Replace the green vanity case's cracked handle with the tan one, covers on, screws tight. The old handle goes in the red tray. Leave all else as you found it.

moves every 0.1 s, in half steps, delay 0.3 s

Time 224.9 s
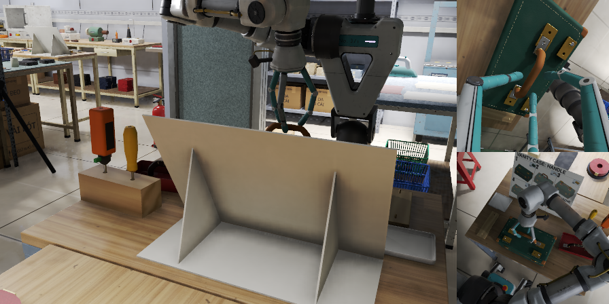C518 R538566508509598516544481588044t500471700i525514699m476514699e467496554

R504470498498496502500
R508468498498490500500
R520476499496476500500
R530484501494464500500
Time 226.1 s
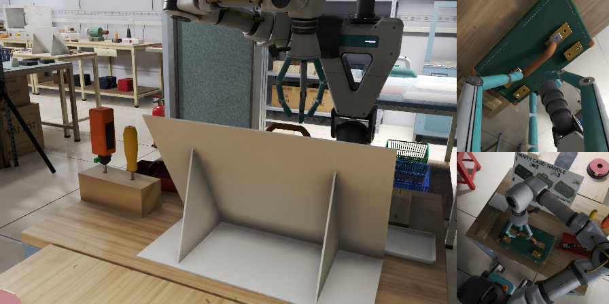C518 R545560507504599511505488599044t500471700i525514699m476514699e472493547

R540496503490446498500
R540496503490446498500
R540498503492448498500
R540498503492448498500
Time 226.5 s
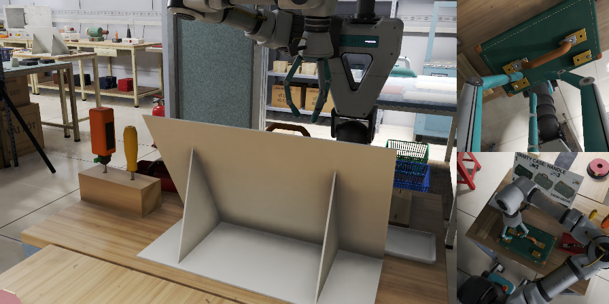C518 R551560507501600507476493597044t500471700i525514699m476514699e475492542

R540498503490448498500
R538500505490448498500
R536508505492448500500e508506484
R530518505496448500500
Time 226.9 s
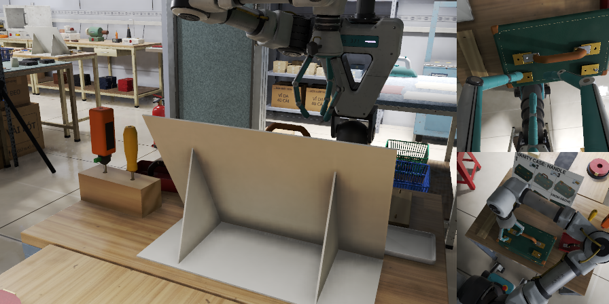C518 R556560507501600503450498586044t500471700i525514699m476514699e478493538

R524528505498446500500
R518538507500446500500
R514544504498452500500
R510548504500458500500
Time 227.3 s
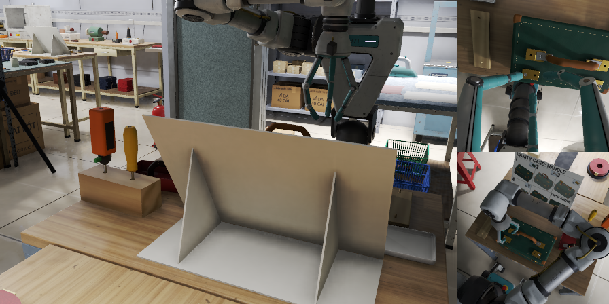C518 R561561506501600499427501569044t500471700i525514699m476514699e480494534

R508550502500472500500
R506550502
R504544502
R502536502
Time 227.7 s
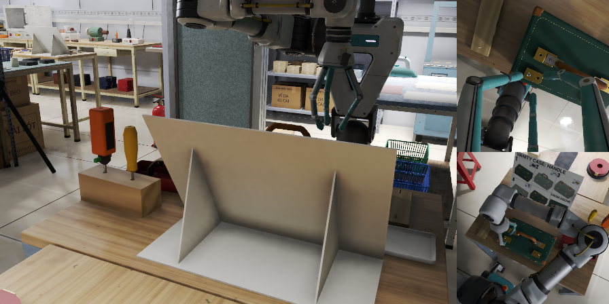C518 R563567506501600499413502550044t500471700i525514699m476514699e480498532

R502526502
R502518502
hold
hold
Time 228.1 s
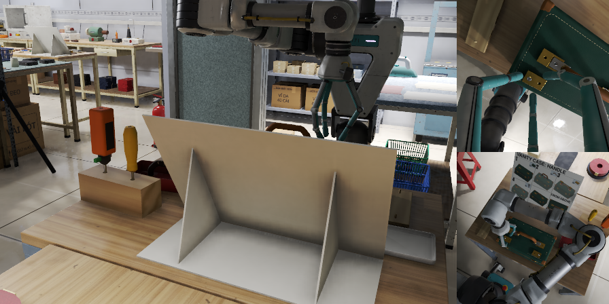C518 R563575507501600500410501544044t500471700i525514699m476514699e480503531

hold
hold
hold
R504500500
